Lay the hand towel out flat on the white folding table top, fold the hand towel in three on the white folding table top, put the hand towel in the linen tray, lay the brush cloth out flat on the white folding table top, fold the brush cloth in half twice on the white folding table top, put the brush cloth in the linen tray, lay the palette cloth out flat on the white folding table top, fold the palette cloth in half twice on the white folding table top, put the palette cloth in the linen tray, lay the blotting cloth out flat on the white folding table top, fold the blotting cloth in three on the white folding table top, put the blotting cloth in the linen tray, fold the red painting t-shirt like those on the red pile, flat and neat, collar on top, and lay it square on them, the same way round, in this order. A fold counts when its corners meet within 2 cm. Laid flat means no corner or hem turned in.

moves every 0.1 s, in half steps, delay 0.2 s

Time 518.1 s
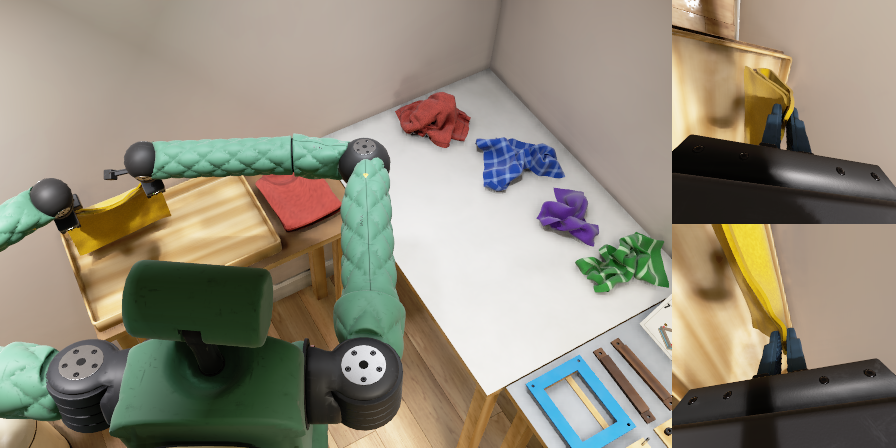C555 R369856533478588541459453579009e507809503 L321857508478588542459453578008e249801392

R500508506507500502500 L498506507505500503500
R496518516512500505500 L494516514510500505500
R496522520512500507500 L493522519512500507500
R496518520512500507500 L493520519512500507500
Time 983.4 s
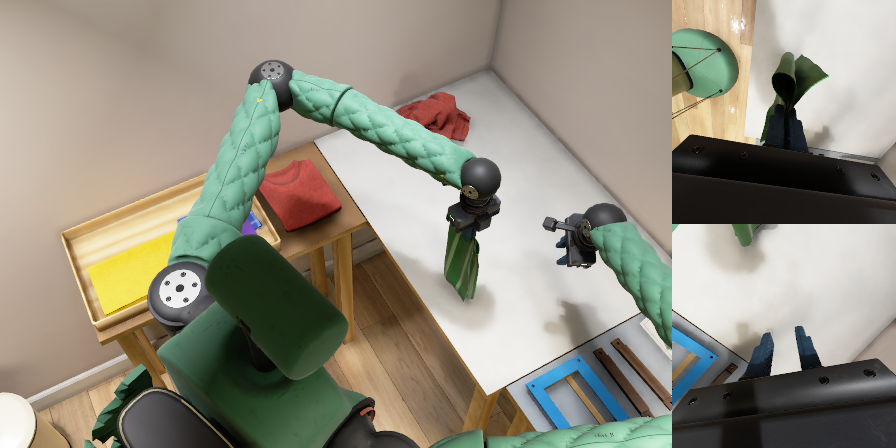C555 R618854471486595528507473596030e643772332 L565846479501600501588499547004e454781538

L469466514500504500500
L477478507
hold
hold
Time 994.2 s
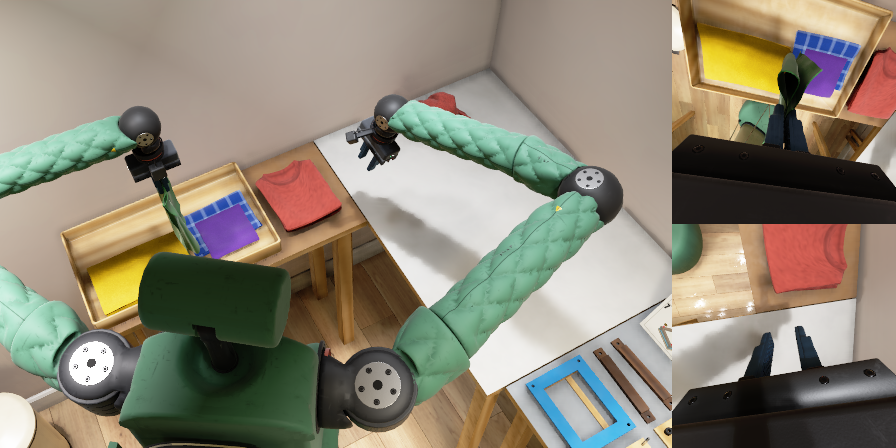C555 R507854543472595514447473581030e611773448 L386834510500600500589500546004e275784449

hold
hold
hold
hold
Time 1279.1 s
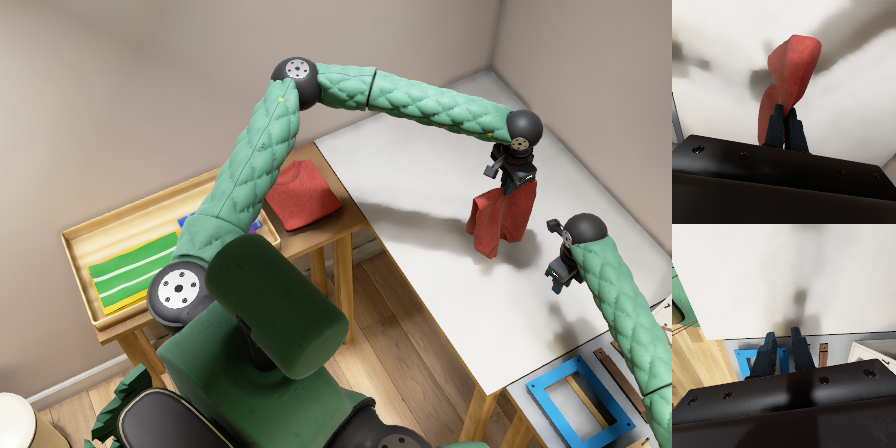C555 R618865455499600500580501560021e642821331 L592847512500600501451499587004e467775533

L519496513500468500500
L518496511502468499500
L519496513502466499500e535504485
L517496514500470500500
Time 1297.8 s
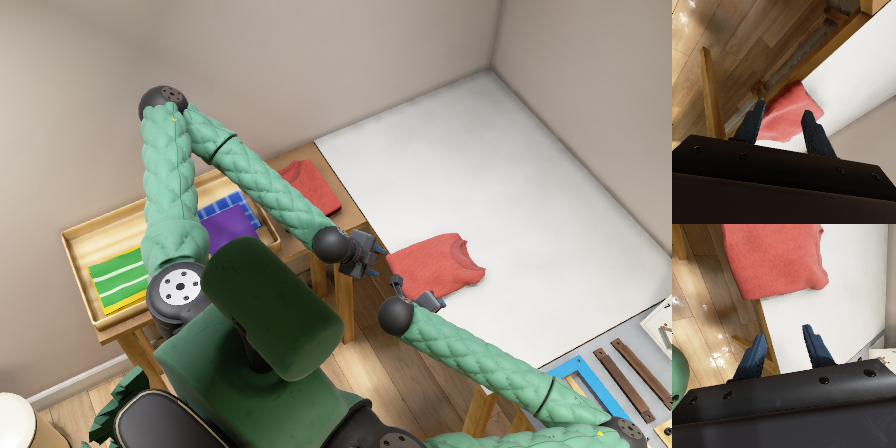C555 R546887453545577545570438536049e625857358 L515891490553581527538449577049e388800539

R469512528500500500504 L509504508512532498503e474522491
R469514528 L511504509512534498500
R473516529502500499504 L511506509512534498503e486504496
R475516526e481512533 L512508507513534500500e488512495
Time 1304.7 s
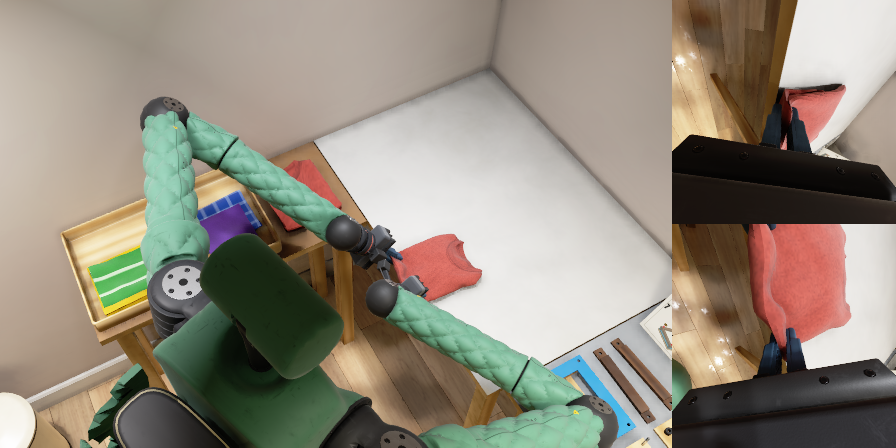C555 R541902472545577545570438536008e616863372 L528902499564576511569437536009e388807538

R513472500 L509472503
R515464502 L512466505
R513464502 L513466502
R516464504e512478505 L514462504
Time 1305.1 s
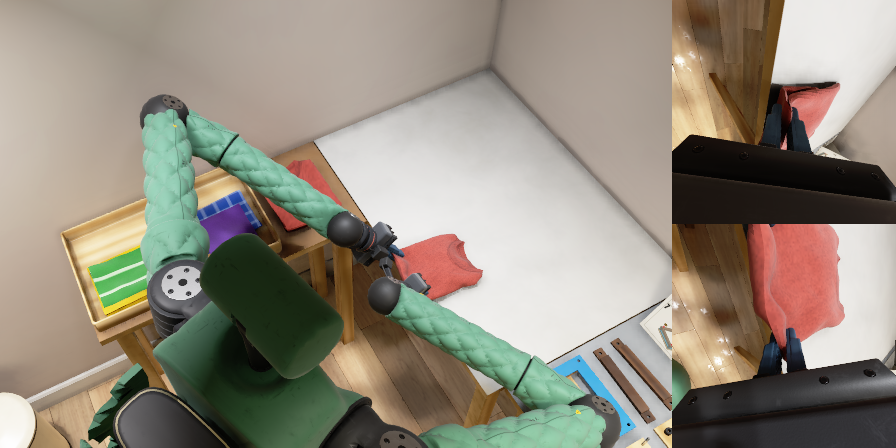C555 R542899472545577545570438536008e617862371 L529898500564576511569437536009e388806539

R518464505 L516460506
R521460506 L517460509
R524454510 L522456510e521470506
R526452511 L524452511
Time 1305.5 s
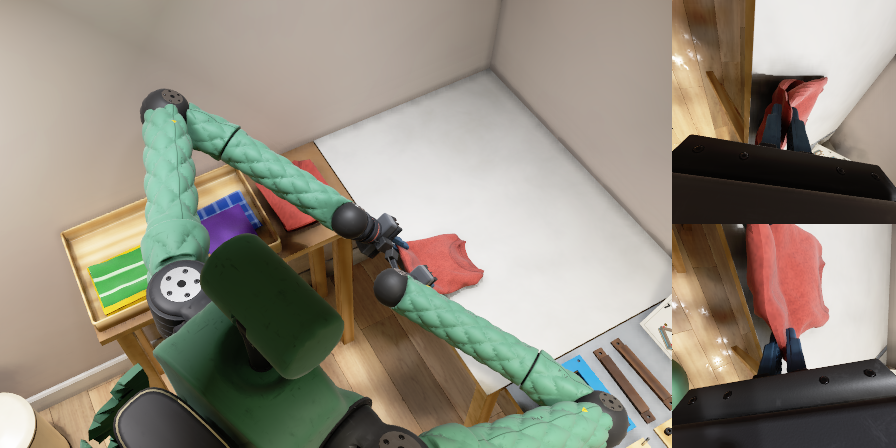C555 R546891474545577545570438536008e619858372 L532891502564576511569437536009e389802539

R527450513 L527450513
R527450513 L526450511
R529448512e507484502 L528448510e529464506
R531446514e517464501 L528444510
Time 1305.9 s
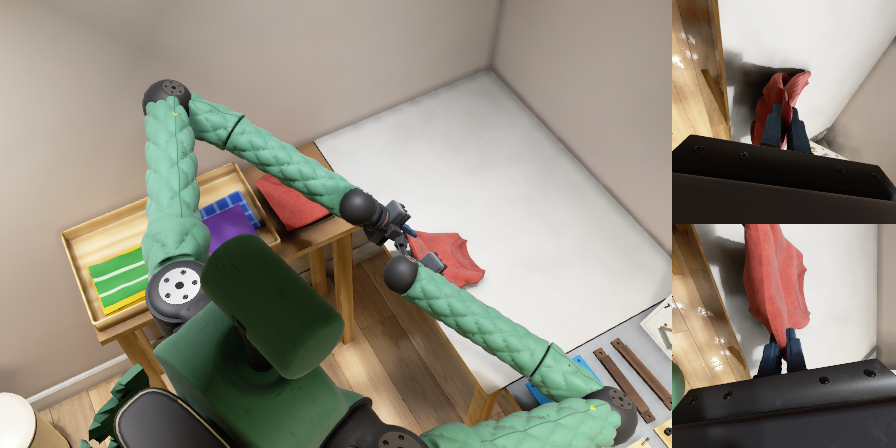C555 R551882477545577545570438536008e622852372 L537882505564576511569437536009e392796540

R533444513 L531442512
R533442513 L531442512
R531444512 L529446512
R531438514 L529442512
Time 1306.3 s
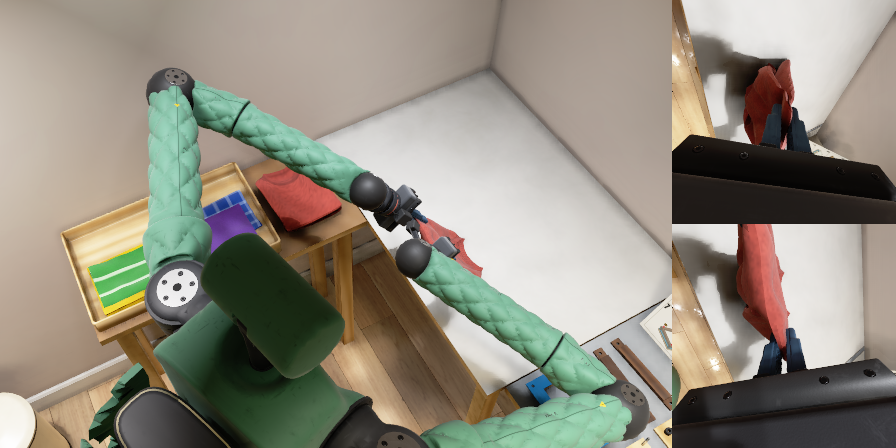C555 R558871480545577545570438536008e626845372 L543871508564576511569437536009e396787541

R527440513 L528442510e527462500
R524440511e512466507 L528438508
R522438510 L526436509
R519438509 L521438508
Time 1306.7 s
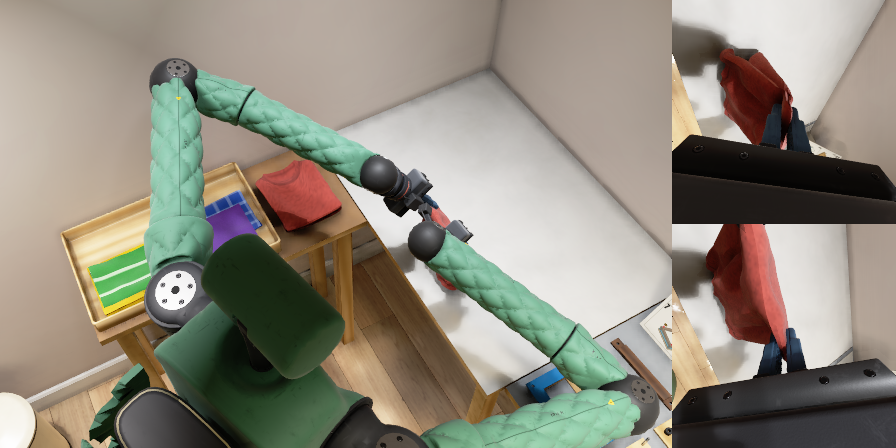C555 R564859483545577545570438536008e628839372 L550859511564576511569437536009e399781541

R515444508 L516442506
R514442506 L514440504
R511448503 L509448503
R506464500 L506464500
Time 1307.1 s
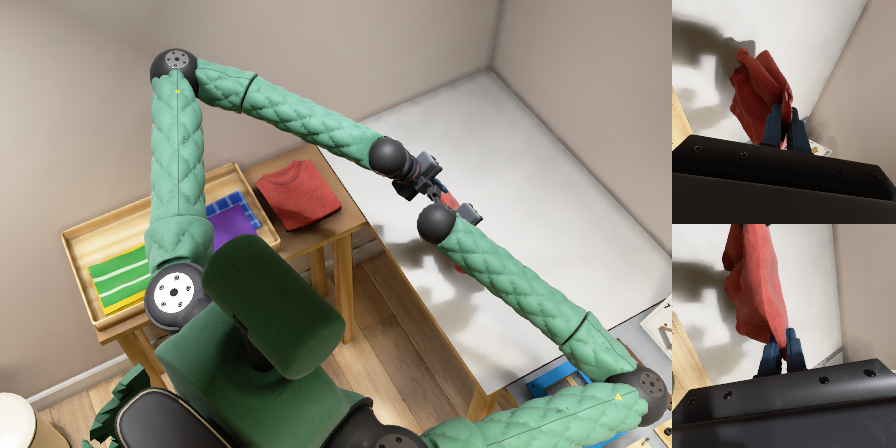C555 R568847486545577545570438536008e630831374 L554847513564576511569437536009e401773540

hold
hold
hold
hold
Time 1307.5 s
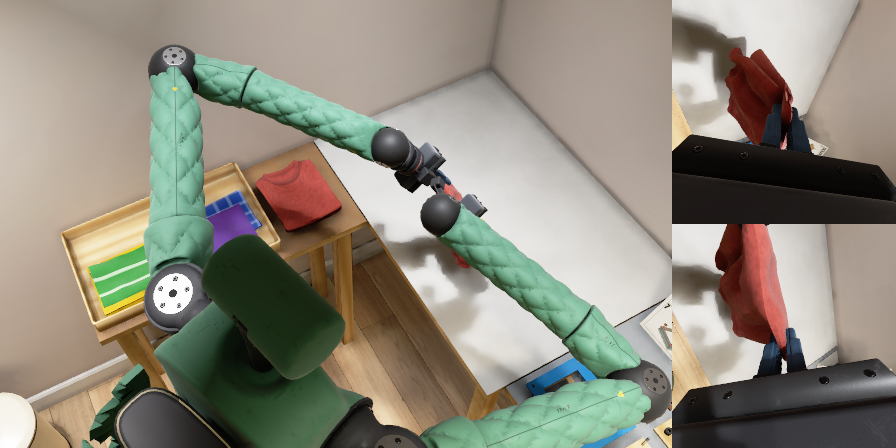C555 R569841486545577545570438536008e631828375 L555841514564576511569437536009e401770540

hold
R498496494
hold
R499498496
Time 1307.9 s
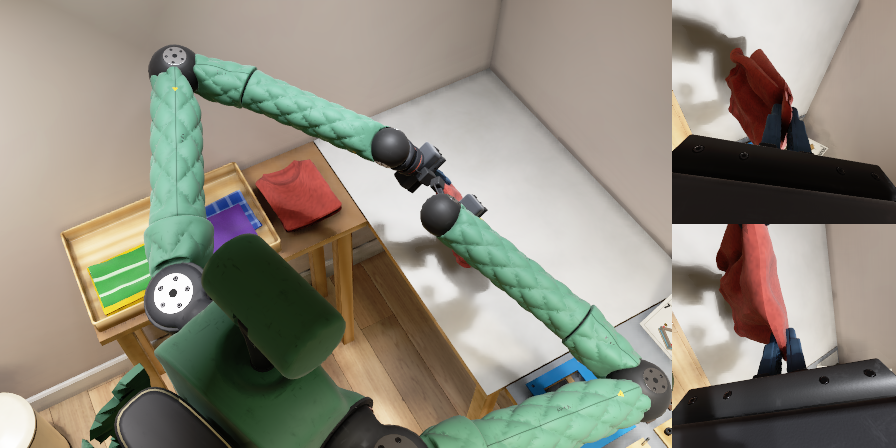C555 R569841486545577545570438536008e631828375 L555841514564576511569437536009e401770540

hold
hold
hold
hold
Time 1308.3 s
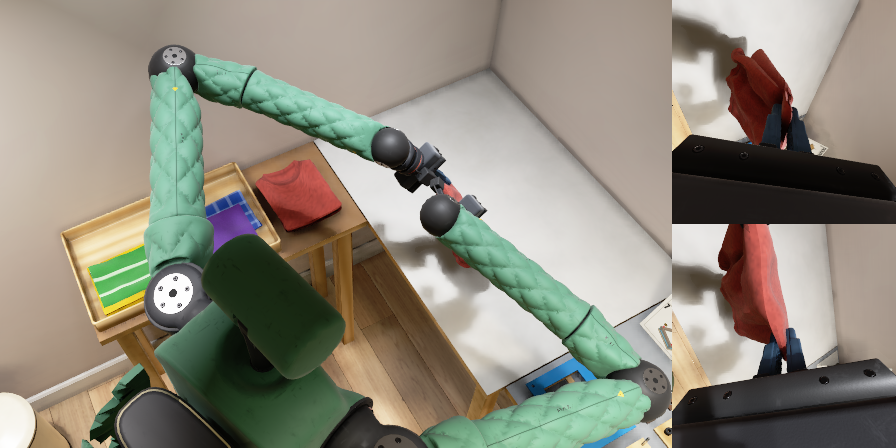C555 R569841486545577545570438536008e631828375 L555841514564576511569437536009e401770540

hold
hold
hold
hold
hold
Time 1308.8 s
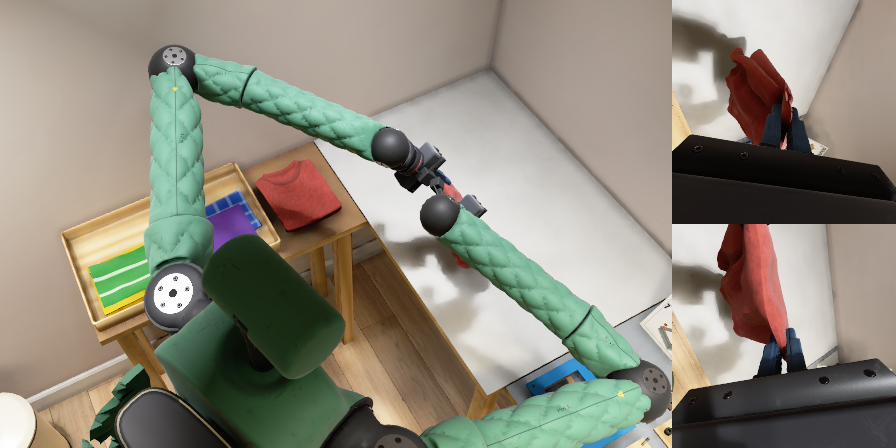C555 R569841486545577545570438536008e631828375 L555841514564576511569437536009e401770540

hold
B501499504
B502497512
B503494523
B505492534
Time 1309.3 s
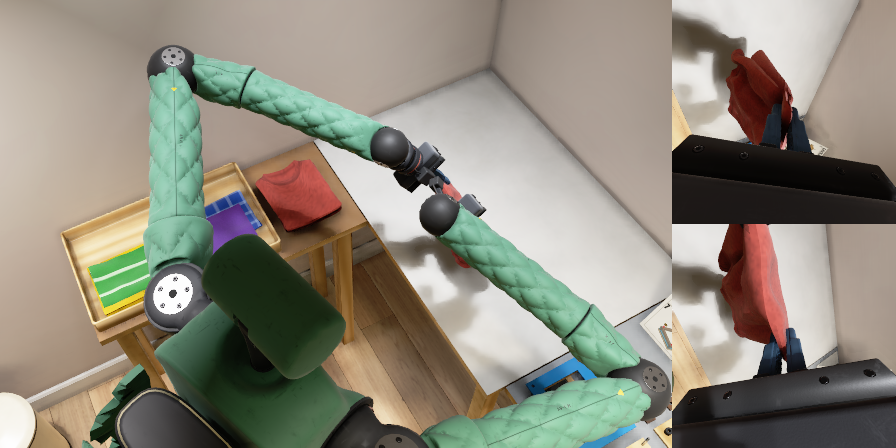C555 R568841487545577545570438536008e631828376 L554841514564576512568437536009e401770539

B507489544
B508487554
B510485563
B511484569
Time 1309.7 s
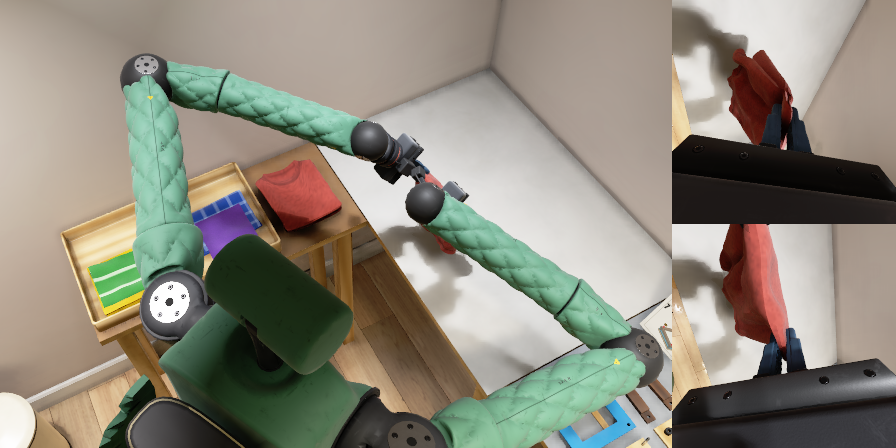C555 R557841498540577550565438544008e632828392 L540841524562576519564437544009e387770533

B512482576
B513482579
B514481582
B513481580
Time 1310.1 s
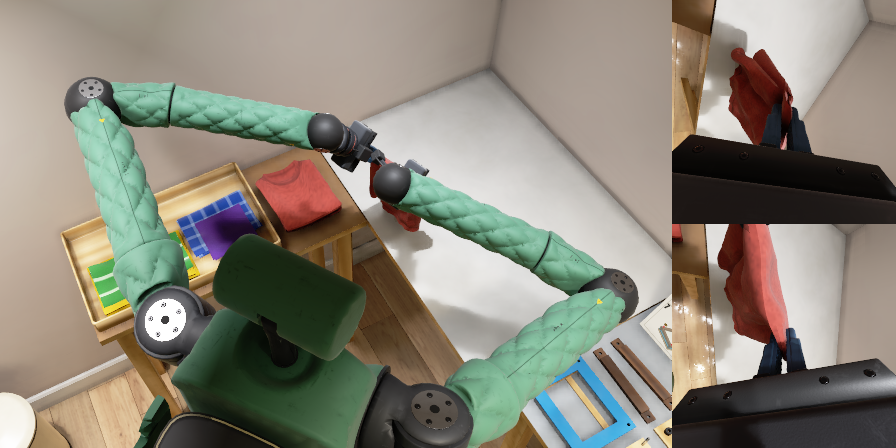C555 R534841516528577557555438556008e629828426 L511841538557576531553437556009e361770516

B513481581
B512482577
B512483572
B511485565
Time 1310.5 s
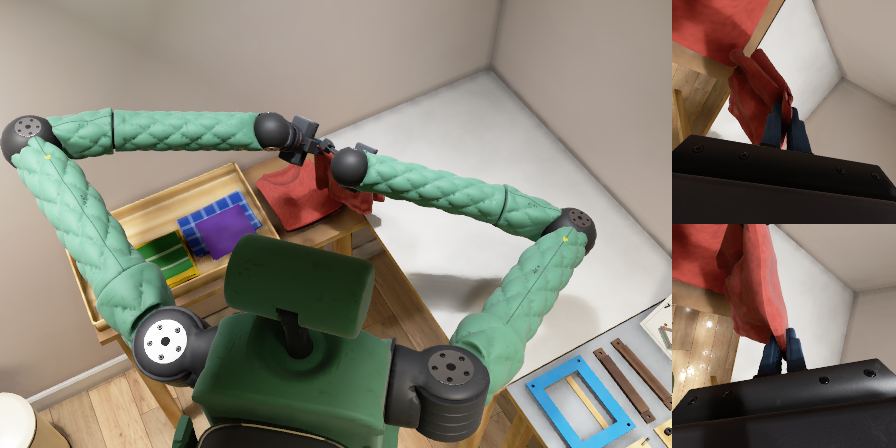C555 R503841530514577562540438568008e616828465 L476841546548576544539437567009e335770489

B509487557
B507488549
B506490539
B504493527
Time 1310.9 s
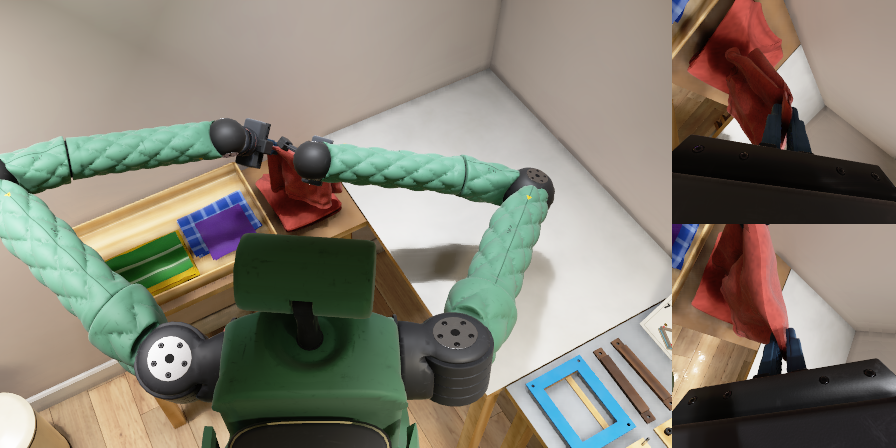C555 R477841536502577564527438574008e600828494 L448841546539576552526437573009e319770463

B502497516
hold
hold
hold
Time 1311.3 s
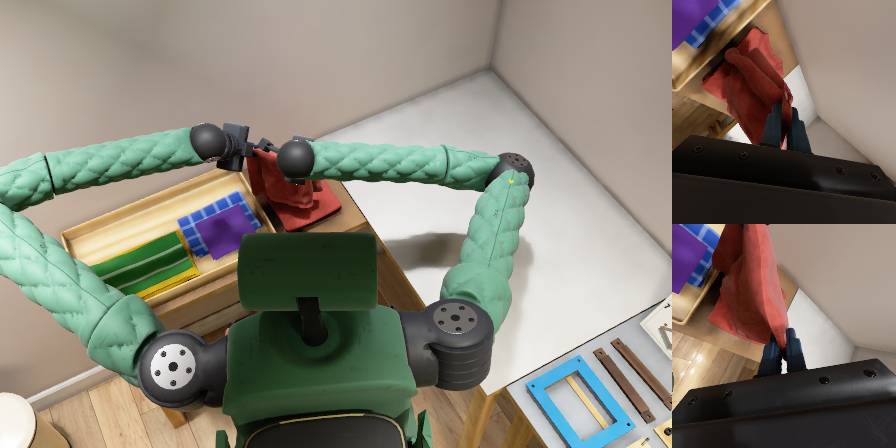C555 R467841536498577564522438575008e590828505 L437841544535576555521437575009e314770450

hold
hold
hold
hold
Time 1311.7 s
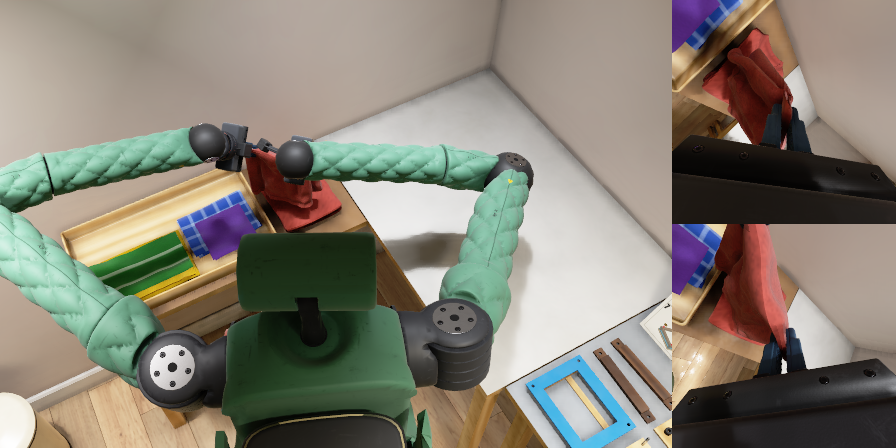C555 R467841536498577564522438575008e590828506 L437841544535576555520437575009e313770449

hold
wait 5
R500498521502490499500 L498496509500490500500
R499498544502480499500 L494496521502480499500
R500498556502476499500 L494498527502476501500
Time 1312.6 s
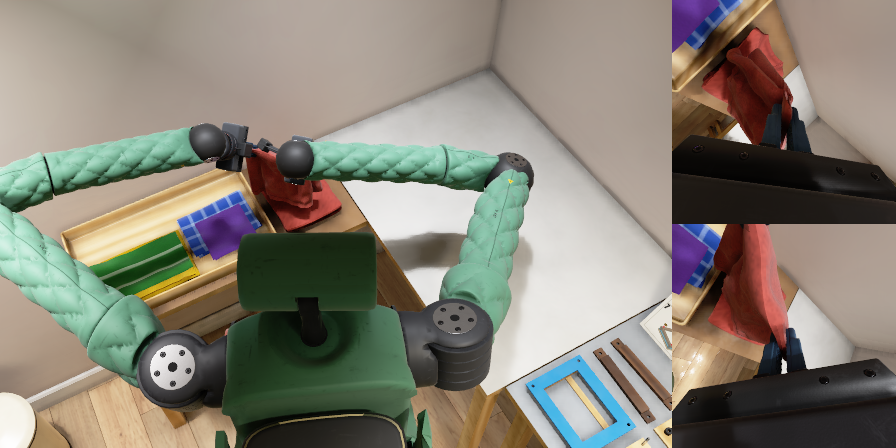C555 R467841536498577564522438575008e590828506 L437841544535576555521437575009e313770450

R498498557502474499500 L494500527502474501500
R496498556502472499500 L494498527502472499500
R496498556502472501500 L494496527502472499500e527502534
R496496556502472501500 L494498529502472501500
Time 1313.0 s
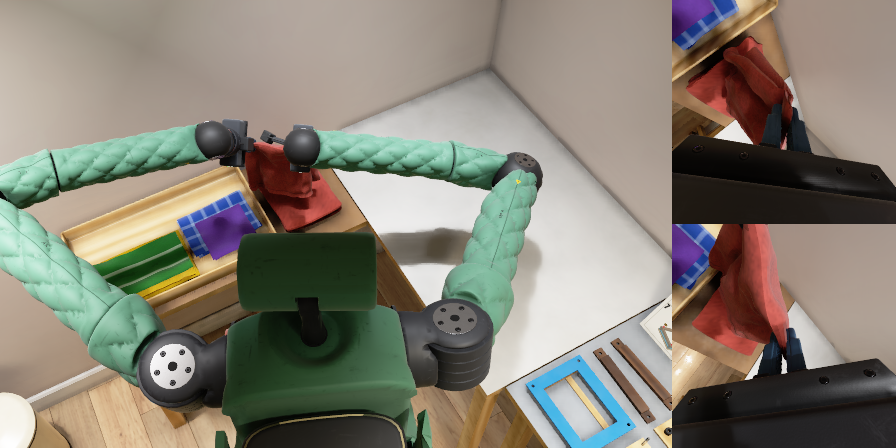C555 R466842547488576564509437577008e595826504 L435841550526575560509436576009e316771453

R496498556502472501500 L494500529502472501500
R494500556504472501500 L496502528502472499500
R491502559502472501500e506494498 L496504528502472499500
R490500557502472501500 L498504528502474501500
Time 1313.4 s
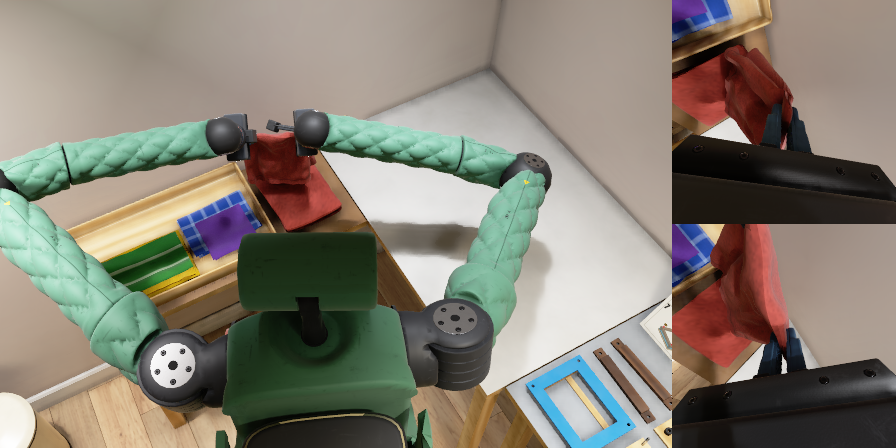C555 R465842559476576561493436577008e600825503 L434842556513575565493435576009e320771459

R490500555502472501500 L498502528502472501500
R490504551502472501500 L499504525502472501500
R492504548502474501500 L501504523502474501500e539504538
R493504546502478501500 L501504523502478501500
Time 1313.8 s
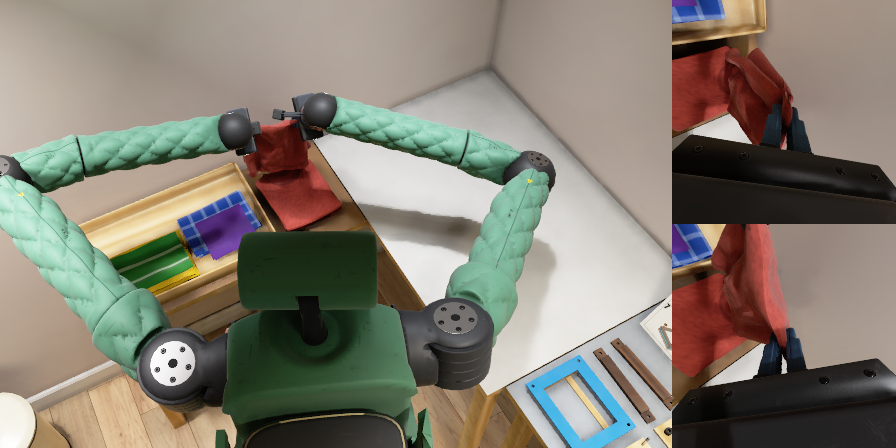C555 R462843572464575556478435573008e601823502 L432843563500574567478434572008e326772465

R493504540502482501500 L500502521501482502500
R493502533502486501500 L499504519500486500500
R494504529501488502500 L499504519502488499500
R495504525 L498504520
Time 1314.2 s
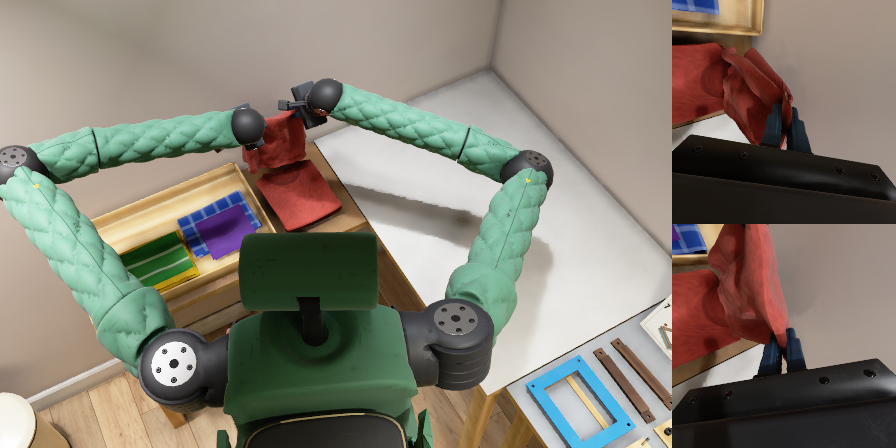C555 R460845582454574550467434568008e600823503 L432845568488573567467433567008e332772471

R496502522 L498502520
R497500511502500499500 L499500511
L501498502
hold
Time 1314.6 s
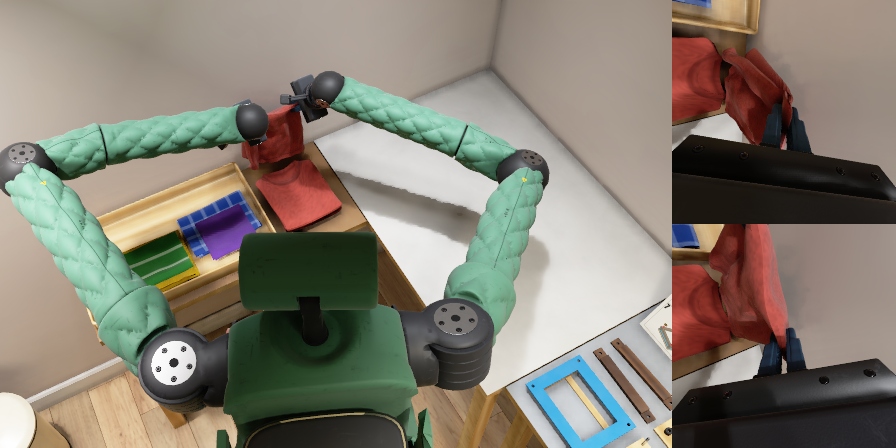C555 R459847588451573547464434566008e597824504 L432846573485573567464433565008e334774474

hold
hold
hold
R499498498e489498503
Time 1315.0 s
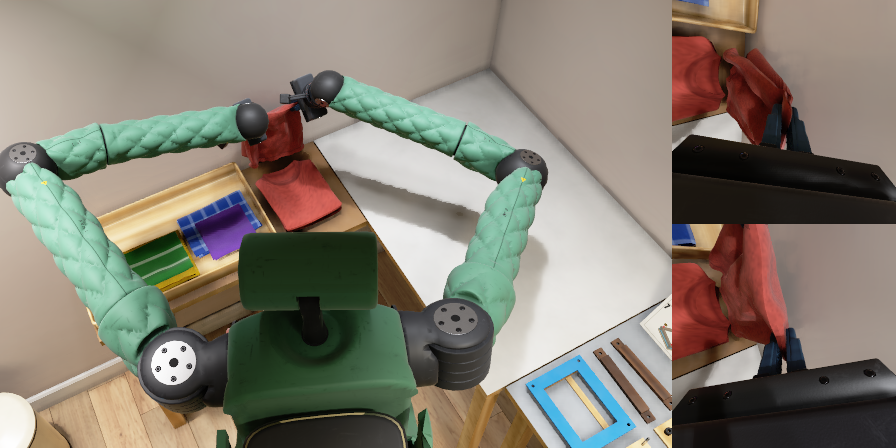C555 R459847589452573548464433565008e597824504 L432846573485573567464433565008e335774474

R498496499 L499496498
hold
hold
hold
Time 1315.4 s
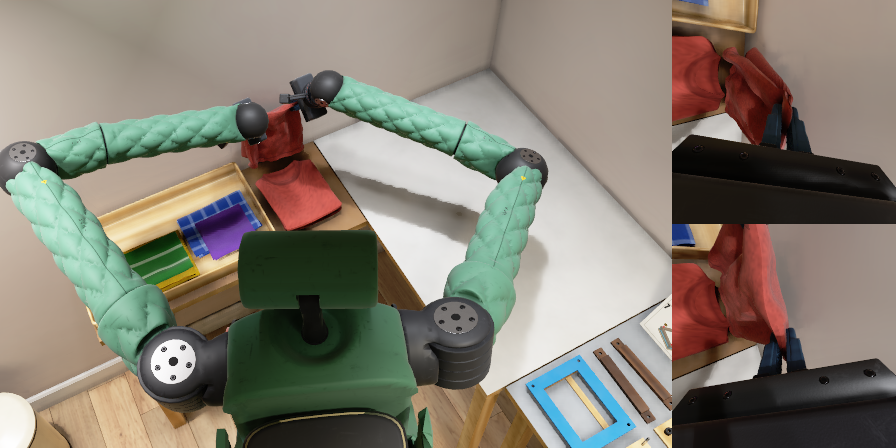C555 R459846589452573548464433565008e597823504 L432846574485573567464433565008e335773474

hold
hold
hold
hold
